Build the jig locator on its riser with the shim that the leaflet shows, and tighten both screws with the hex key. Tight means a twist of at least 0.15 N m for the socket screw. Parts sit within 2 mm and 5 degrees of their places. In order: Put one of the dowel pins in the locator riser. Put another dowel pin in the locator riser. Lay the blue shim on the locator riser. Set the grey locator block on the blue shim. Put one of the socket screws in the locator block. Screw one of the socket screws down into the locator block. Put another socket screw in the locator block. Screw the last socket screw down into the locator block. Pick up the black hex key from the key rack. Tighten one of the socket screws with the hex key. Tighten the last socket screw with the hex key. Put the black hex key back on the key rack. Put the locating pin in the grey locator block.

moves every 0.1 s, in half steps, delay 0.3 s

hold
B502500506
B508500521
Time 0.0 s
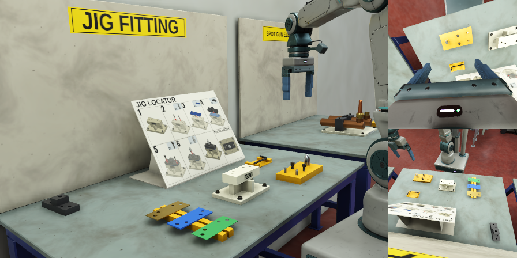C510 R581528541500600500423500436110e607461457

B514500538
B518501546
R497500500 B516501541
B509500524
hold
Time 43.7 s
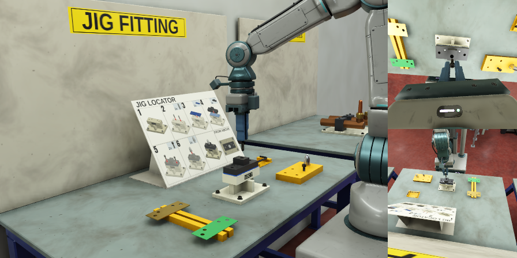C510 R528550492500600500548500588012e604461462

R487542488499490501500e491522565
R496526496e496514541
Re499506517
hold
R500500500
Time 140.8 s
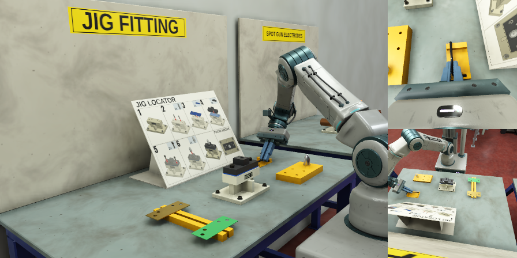C510 R558588567456575450425500566005e575502519

hold
R500492500
R500472500
R507454493504494496500
R525440477512484489500
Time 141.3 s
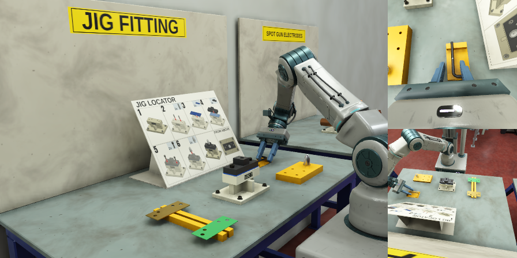C510 R558587567456575450425500566036e575502519

R548442457525470483500
R573454440538452477500
R587466430548440476500
R593470427555436478500
R589474431555438483500
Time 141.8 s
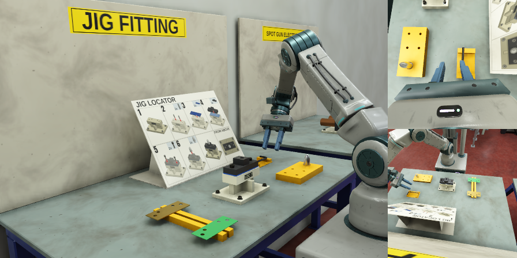C510 R567574559476587457413499549036e575486504

R576486441550444490500
R556502455539456495500
R533516474523474498500
R513522488510490499500
R503516497
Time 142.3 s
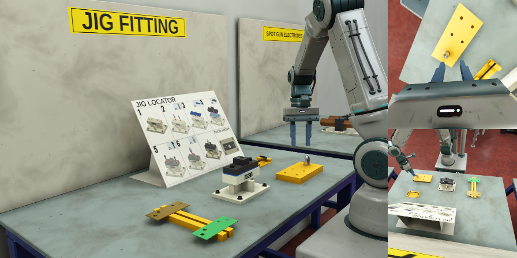C510 R588569542500600496400500499036e590464470

hold
hold
R500514500
R501530499
R501540499
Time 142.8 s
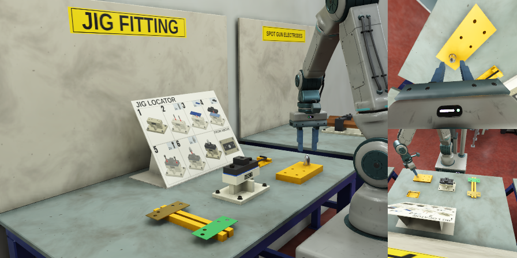C510 R590572541500600501400500494036e592463468

R500540500
R499536499
R500528500
R501514499
hold
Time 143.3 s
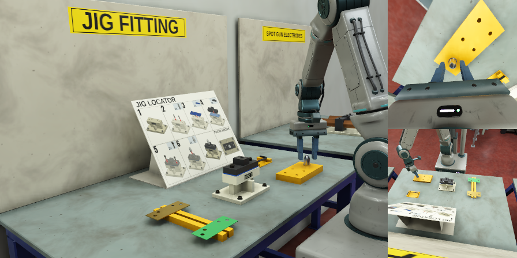C510 R590581541500600500400500495036e588465473

hold
R500500500
R500500500500500500464
hold
hold
hold
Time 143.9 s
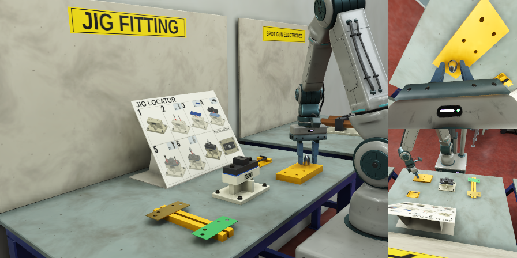C510 R590584540500600501400500494036e587466475

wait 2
R500484500
R500466500
R500446500
R495432497500498500500
R477424483500490500500
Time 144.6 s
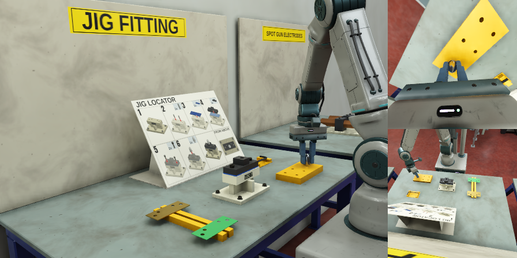C510 R590582540500600500400500495019e589465473

R454426463500482500500
R427444442500472500500
R409466428500466500500
R401478422500464500500
R400480421497462500500
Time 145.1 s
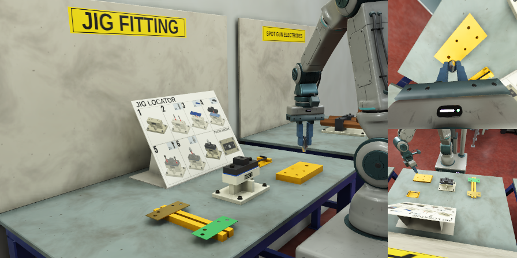C510 R583563535500600501401500485019e599460458

R398480422497462500500
R398480422499462501500
R398478422500462503500
R401480422499462501500
R405486427500466500500
